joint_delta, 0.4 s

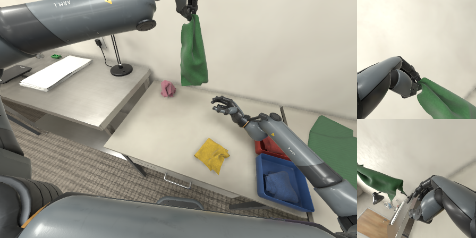R joints 7 53 -18 106 151 -28 -2, 549 -124 1009, 0 99 12, 100 1 0, 32, tips 17 23 123, 26 72 124, 6 72 125, -13 40 67. L joints 93 71 -66 116 55 -45 59, 630 24 1319, 50 -28 -82, -71 41 -57, 0, tips 17 -42 122, 24 -57 125, 6 -58 125, -13 -51 121. Torso joints 671. Base. Head 6 52. Camera 125 8 1419, 61 6 -79, 10 -99 0

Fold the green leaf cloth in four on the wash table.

R500500500500500500500501t500500500i500500500m500500500r500500499 Lt504470484i498520491m500512495r500500500 B500500500 E499500
